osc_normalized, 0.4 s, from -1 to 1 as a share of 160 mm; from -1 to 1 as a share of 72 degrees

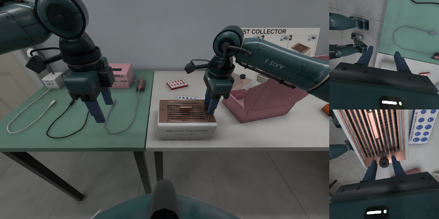R 466 -156 97, 1 0 -100, 100 0 1, 41. L 378 161 161, 0 0 -100, 100 1 0, 60. Base. Head 0 42. Camera 113 0 399, 74 0 -67, 0 -100 0

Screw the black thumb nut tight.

[0.000, 0.000, 0.000, 0.000, 0.000, 0.000, 0.30, 0.000, 0.000, 0.000, 0.000, 0.000, 0.000, -0.09, 0.000, 0.000, 0.000, 0.000, 0.000]
